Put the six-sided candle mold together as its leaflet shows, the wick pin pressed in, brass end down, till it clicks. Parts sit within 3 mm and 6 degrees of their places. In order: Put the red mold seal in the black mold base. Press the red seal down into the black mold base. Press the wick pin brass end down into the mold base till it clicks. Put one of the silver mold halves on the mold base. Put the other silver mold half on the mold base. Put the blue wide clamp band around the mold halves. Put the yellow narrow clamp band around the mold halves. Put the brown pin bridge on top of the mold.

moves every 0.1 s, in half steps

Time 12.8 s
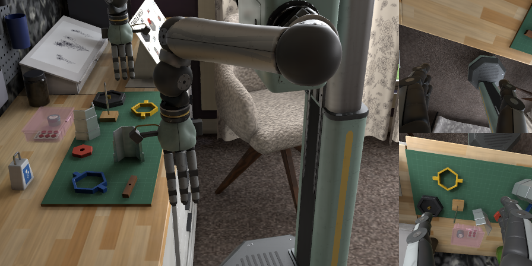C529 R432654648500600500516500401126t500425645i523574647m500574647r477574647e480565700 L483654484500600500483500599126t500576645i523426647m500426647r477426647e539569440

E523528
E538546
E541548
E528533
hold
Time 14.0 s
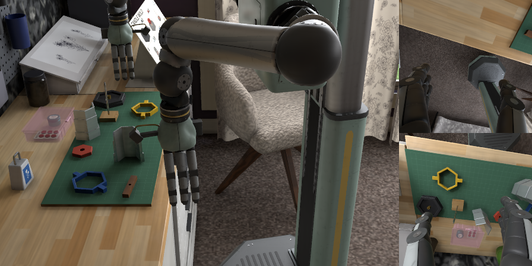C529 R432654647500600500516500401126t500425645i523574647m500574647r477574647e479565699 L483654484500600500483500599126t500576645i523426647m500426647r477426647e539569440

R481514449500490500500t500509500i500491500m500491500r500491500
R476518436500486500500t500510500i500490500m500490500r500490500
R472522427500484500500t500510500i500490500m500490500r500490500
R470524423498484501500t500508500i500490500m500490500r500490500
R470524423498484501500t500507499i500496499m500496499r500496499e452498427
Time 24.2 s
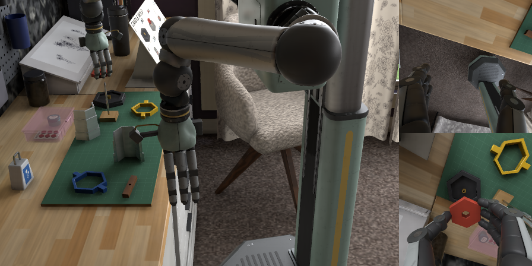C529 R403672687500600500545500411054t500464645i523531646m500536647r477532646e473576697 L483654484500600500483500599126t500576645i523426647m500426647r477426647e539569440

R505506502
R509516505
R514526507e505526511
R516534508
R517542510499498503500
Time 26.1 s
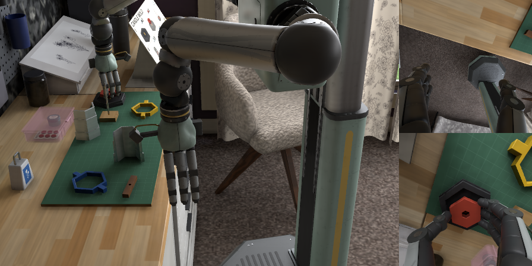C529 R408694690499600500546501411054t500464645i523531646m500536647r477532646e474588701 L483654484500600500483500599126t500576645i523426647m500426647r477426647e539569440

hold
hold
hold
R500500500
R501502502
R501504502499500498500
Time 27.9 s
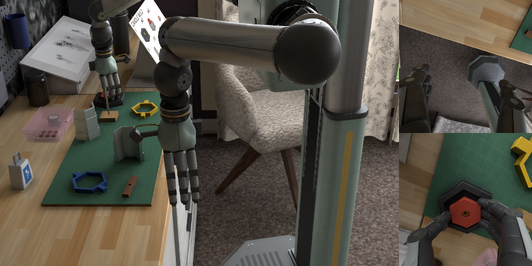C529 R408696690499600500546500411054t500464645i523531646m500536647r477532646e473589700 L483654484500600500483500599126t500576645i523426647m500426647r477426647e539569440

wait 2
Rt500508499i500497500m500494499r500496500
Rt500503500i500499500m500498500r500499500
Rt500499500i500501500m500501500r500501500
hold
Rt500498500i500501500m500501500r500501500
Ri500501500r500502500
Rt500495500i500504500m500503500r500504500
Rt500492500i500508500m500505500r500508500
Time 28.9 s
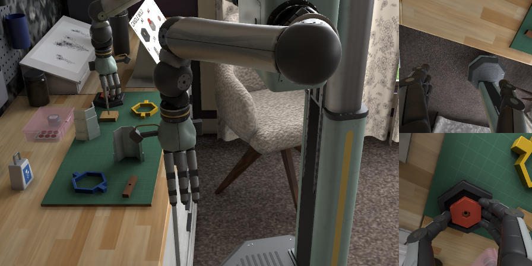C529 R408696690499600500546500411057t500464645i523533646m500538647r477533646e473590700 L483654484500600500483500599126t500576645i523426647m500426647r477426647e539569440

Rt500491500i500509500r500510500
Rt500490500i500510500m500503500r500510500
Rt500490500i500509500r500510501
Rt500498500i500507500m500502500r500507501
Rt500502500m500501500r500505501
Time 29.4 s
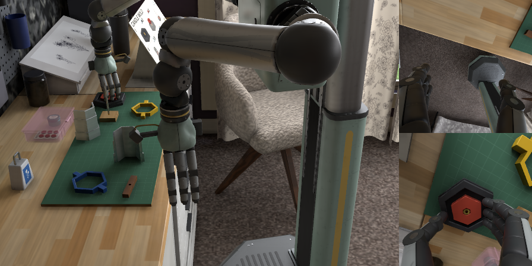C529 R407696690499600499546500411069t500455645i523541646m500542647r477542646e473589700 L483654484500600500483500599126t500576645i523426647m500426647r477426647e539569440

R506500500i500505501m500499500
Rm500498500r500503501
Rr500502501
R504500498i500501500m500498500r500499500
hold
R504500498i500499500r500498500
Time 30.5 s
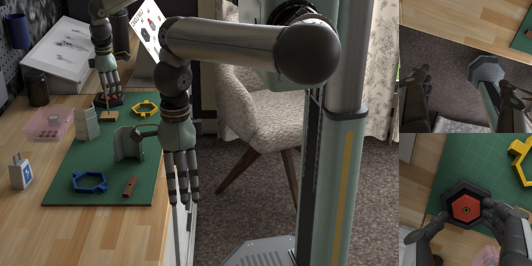C529 R408693690499600500546500411065t500458645i523541647m500540647r477541647e474588701 L483654484500600500483500599126t500576645i523426647m500426647r477426647e539569440

R502476499
R502482499
R502488499
hold
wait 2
Rt500499501i500503501m500501501r500503500
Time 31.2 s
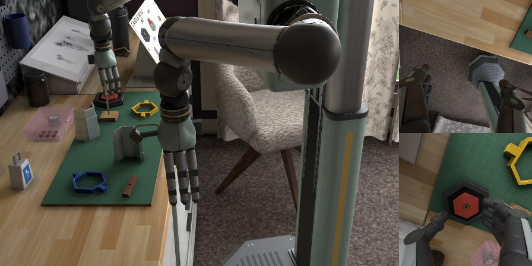C529 R407690690499600500546500411065t500458645i523541647m500540647r477540647e475587701 L483654484500600500483500599126t500576645i523426647m500426647r477426647e539569440

Rt500491503i500514501m500510502r500519501
Rt500480503i500539496m500522502r500540496
Rt500471500i500551488m500529499r500549488
Rt500473498i500542486m500524498r500538487
Rt500483497r500522488
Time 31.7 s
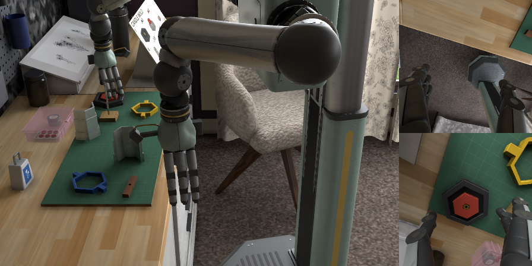C529 R408690690499600500546500411118t500432647i523590639m500568648r477588639e475587701 L483654484500600500483500599126t500576645i523426647m500426647r477426647e539569440

Rt500491498i500510492r500511492
Rt500497499i500506495r500509493
Rr500507495
R502492499t500503500i500505495m500497500
R502484499t500507500m500493500
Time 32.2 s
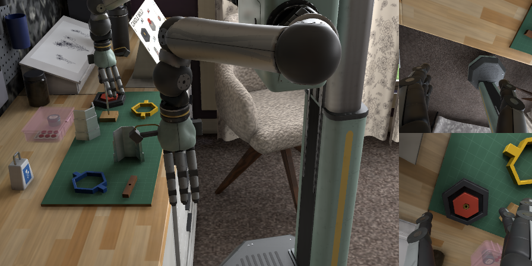C529 R407690690499600500546500411126t500425645i523600632m500573647r477603629e475587701 L483654484500600500483500599126t500576645i523426647m500426647r477426647e539569440

R504472498t500510500m500490500
R504462498t500510499m500490499
R503454497t500509499i500504496m500490499
R503450497t500508499m500490499
R503450497t500507500m500489500
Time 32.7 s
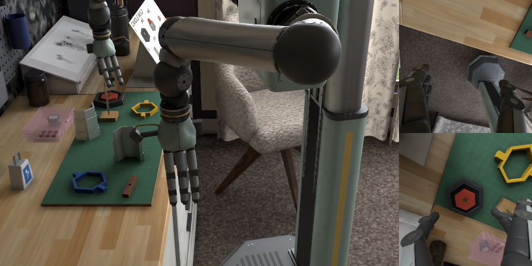C529 R408680690499600500546500411101t500439645i523598633m500557646r477602630e477583703 L483654484500600500483500599126t500576645i523426647m500426647r477426647e539569440

R502450495t500506500m500489501
R502450495t500507500m500488501
R503452492t500508500m500488500
R504454483t500508500m500489500
R506460474t500509500m500489500
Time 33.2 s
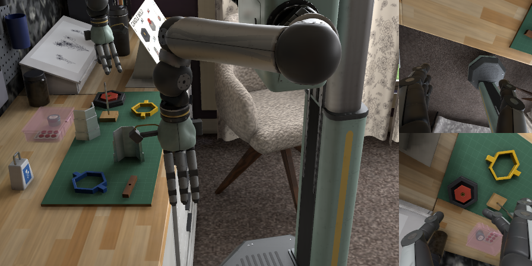C529 R408666686499600500546500411072t500449645i523598633m500539647r477602630e478579703 L483654484500600500483500599126t500576645i523426647m500426647r477426647e539569440

R507468465t500509500m500489500e492474486
R508478458t500509500m500488500e489474483
R509484453t500509500m500488500
R509490453t500509500m500494500
R509494453t500510500m500495500
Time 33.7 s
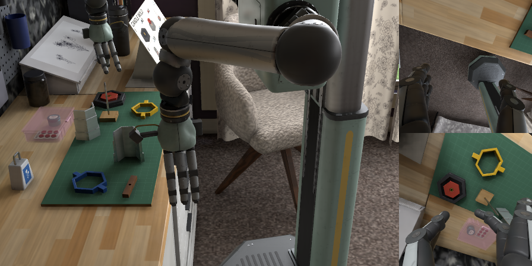C529 R410661675499600500546500411046t500461645i523598633m500525647r477602630e477574701 L483654484500600500483500599126t500576645i523426647m500426647r477426647e539569440

R508492451t500511500m500496500e487488484
R510494450t500512500e485482480
R511494452t500512500e487478479
R511498454t500503499i500504496m500494499e485488480
R508500458500500500500t500502500i500505496m500499500
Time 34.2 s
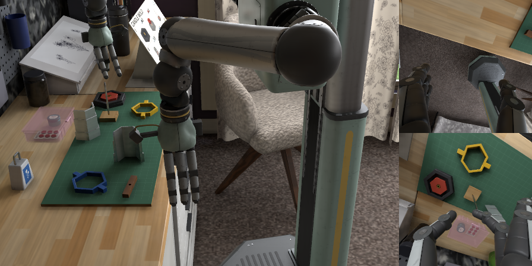C529 R412660662499600500546500411028t500473645i523598633m500519647r477602630e474570697 L483654484500600500483500599126t500576645i523426647m500426647r477426647e539569440

R509506464t500503500
R506512472t500504500i500503498m500502500
R503516481i500503497
R504516490
R504510494
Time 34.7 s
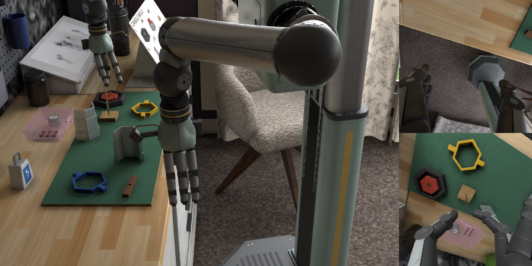C529 R413664656500600500546500411026t500476645i523602630m500521647r477602630e472572695 L483654484500600500483500599126t500576645i523426647m500426647r477426647e539569440

Ri500501499
hold
hold
R503506501t500504500m500497500
R503516501t500502499m500498499
R501526502t500505499i500498502m500493498r500499500
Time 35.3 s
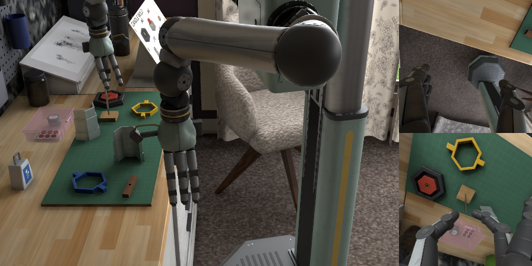C529 R413666655500600500546500411023t500478645i523603629m500519646r477602630e471573695 L483654484500600500483500599126t500576645i523426647m500426647r477426647e539569440

R501530502t500503500i500501500m500498500r500501499
R502534499t500502500i500500501m500498500
R502538499t500506498i500497502m500493498r500501499
R503536501t500501500i500499500m500500501r500503497
R503534501t500503499i500501500m500496499r500502498
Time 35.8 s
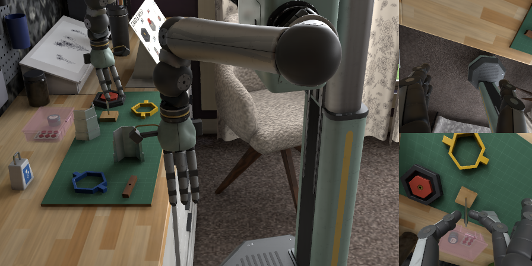C529 R413677656500600500546500411013t500483644i523600631m500514645r477599632e470577694 L483654484500600500483500599126t500576645i523426647m500426647r477426647e539569440

R502528499t500499501i500503498m500503502r500504497
R502522499m500502501
R502516499
R503512501
R501506502
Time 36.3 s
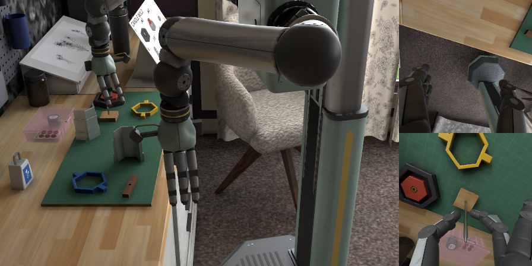C529 R413683655500600500546500411015t500482645i523603629m500516647r477602629e469580694 L483654484500600500483500599126t500576645i523426647m500426647r477426647e539569440

hold
R502498499
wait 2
R502498499
R504498498t500501500m500498500
Rt500505500m500495500
hold
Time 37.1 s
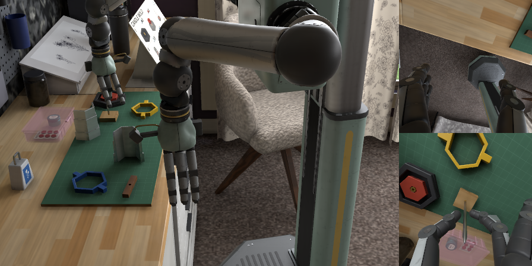C529 R413683655500600500546500411013t500483645i523603629m500514647r477603629e468580694 L483654484500600500483500599126t500576645i523426647m500426647r477426647e539569440

Rt500505500m500495500
Rt500505500m500495500
Rt500505500m500495500
Rt500505500m500495500
Rt500507497i500498501m500488494r500498502
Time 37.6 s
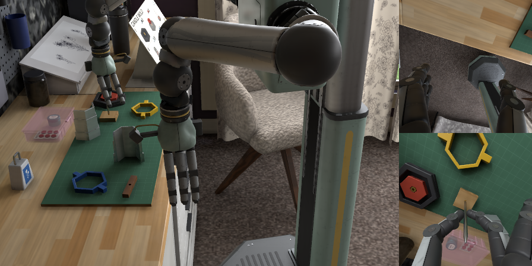C529 R413683655500600500546500411002t500489645i523603629m500509648r477603629e469580694 L483654484500600500483500599126t500576645i523426647m500426647r477426647e539569440

Rt500514492i500496504m500475486r500494505
Rt500521487i500494505m500467477
Ri500494505m500469479r500494505
Rt500519490i500494505m500471482r500494505
Rt500512495i500494505m500479490r500494505
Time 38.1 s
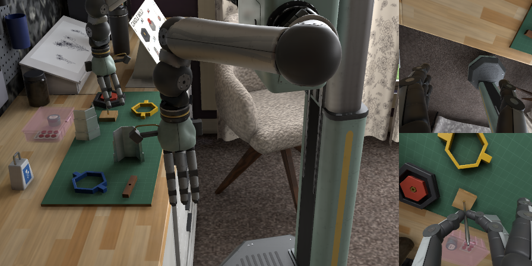C529 R413683655500600500546500411000t500491644i523595635m500507646r477595636e468580694 L483654484500600500483500599126t500576645i523426647m500426647r477426647e539569440

Rt500508497i500493505m500485493r500493505
hold
Rt500509496m500484492
R501496502497500499500i500496502r500497502
R499494503495500498500
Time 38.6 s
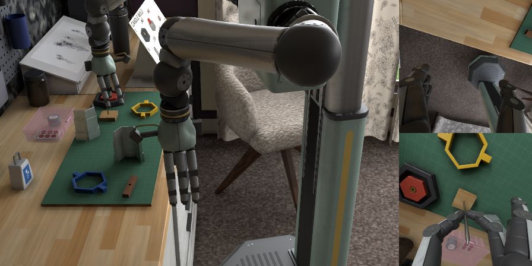C529 R413682655500600499546499411000t500490644i523587641m500507646r477588640e469580694 L483654484500600500483500599126t500576645i523426647m500426647r477426647e539569440

R500494504494500496500i500496502r500497502
R500494504494500496500t500510496i500495503r500499500e499494498
R500492504495500498500
R501488502i500496502r500499500
R503488501i500498501r500496502
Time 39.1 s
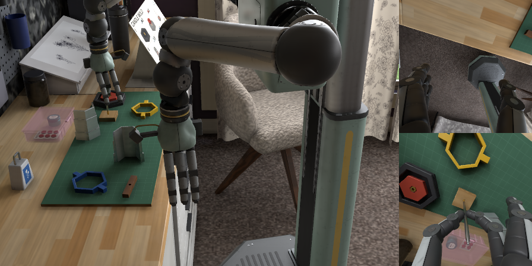C529 R412680656502600495546494411000t500490645i523581644m500507646r477586641e469579694 L483654484500600500483500599126t500576645i523426647m500426647r477426647e539569440

R503484501
R503482501i500499500r500495502
R502480499
R502476499r500497501
R503472501i500498501r500497501
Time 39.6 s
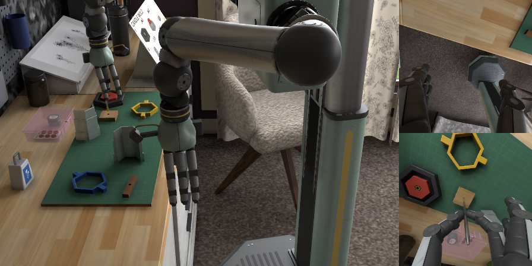C529 R412675656502600495546494411000t500490645i523580644m500507646r477580644e470577695 L483654484500600500483500599126t500576645i523426647m500426647r477426647e539569440

R500466506
R498462516
R497472534
R497486549
R495496556
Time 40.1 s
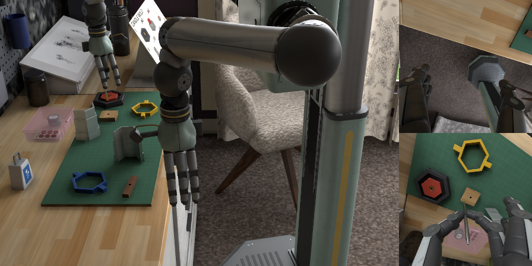C529 R411669664502600495546494411000t500490645i523578645m500507646r477578645e473575698 L483654484500600500483500599126t500576645i523426647m500426647r477426647e539569440

R493498557
R494500559e507498506
R495500556e506494504
R495498556
R495498556
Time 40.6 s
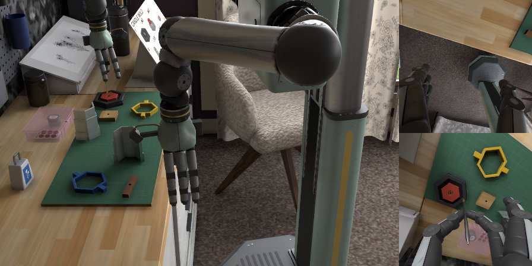C529 R409669680503600495546494411000t500490645i523578645m500507646r477578645e476575700 L483654484500600500483500599126t500576645i523426647m500426647r477426647e539569440

R496500554
R496502547
R497510534
R498518522
R502520510
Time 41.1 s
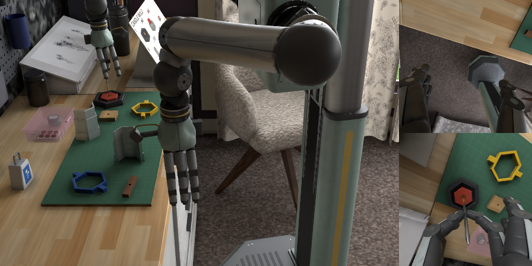C529 R408672690503600495546494411000t500490645i523578645m500507646r477578645e476577701 L483654484500600500483500599126t500576645i523426647m500426647r477426647e539569440

R503516501
R502508499
hold
R502498499
hold
hold
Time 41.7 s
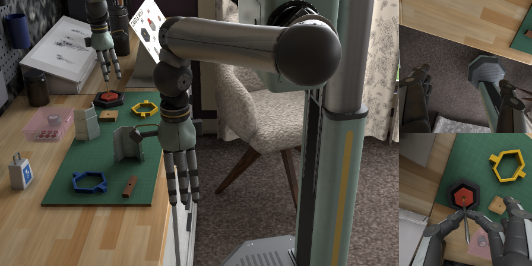C529 R408674690503600495546494411000t500490645i523578645m500507646r477578645e476578701 L483654484500600500483500599126t500576645i523426647m500426647r477426647e539569440

R504500498498500501500
R504502498
R506504500499500503500
R506504500499500503500
R504504500499500503500
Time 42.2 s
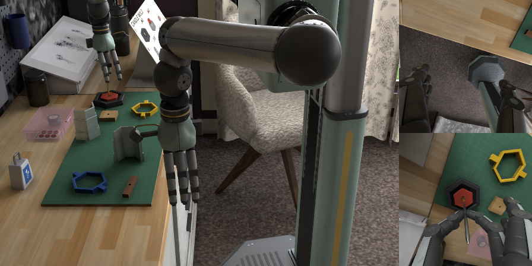C529 R408676690501600494546494411000t500490645i523578645m500507646r477578645e477579703 L483654484500600500483500599126t500576645i523426647m500426647r477426647e539569440

R504502500499500503500
hold
R502498499
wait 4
R503498501
R503500501
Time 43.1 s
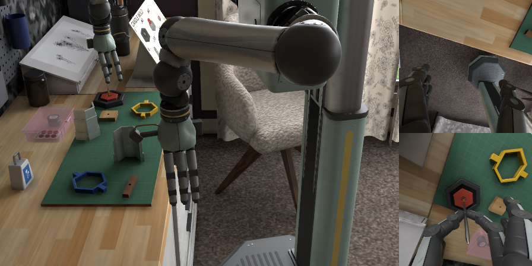C529 R409676690500600493546494411000t500490645i523578645m500507646r477578645e478580703 L483654484500600500483500599126t500576645i523426647m500426647r477426647e539569440

R502502499
R502502499e495512498
R502502499
R504504500
R504504500
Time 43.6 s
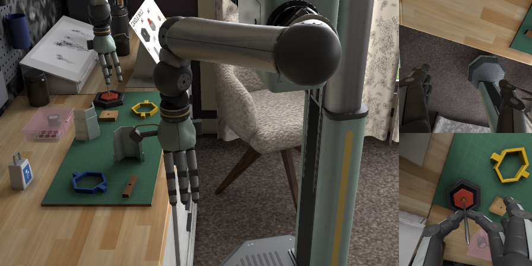C529 R409678690500600493546494411000t500490645i523578645m500507646r477578645e478581704 L483654484500600500483500599126t500576645i523426647m500426647r477426647e539569440

R503504501
hold
R502500499
hold
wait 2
R502500499
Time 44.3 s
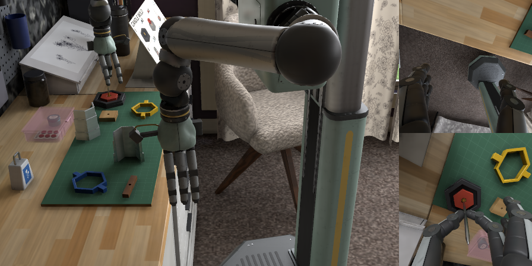C529 R409678690500600493546494411000t500490645i523578645m500507646r477578645e478582704 L483654484500600500483500599126t500576645i523426647m500426647r477426647e539569440

hold
R502500499
R502500499
R502502499
R502502499
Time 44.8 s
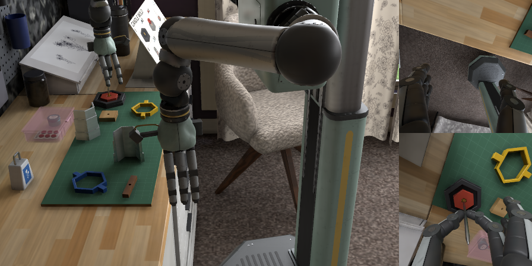C529 R409679690500600493546494411000t500490645i523578645m500507646r477578645e478582704 L483654484500600500483500599126t500576645i523426647m500426647r477426647e539569440

hold
R502500499
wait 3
R503502501
hold
R502502499t500511495m500483492
R502504499t500513494m500480490
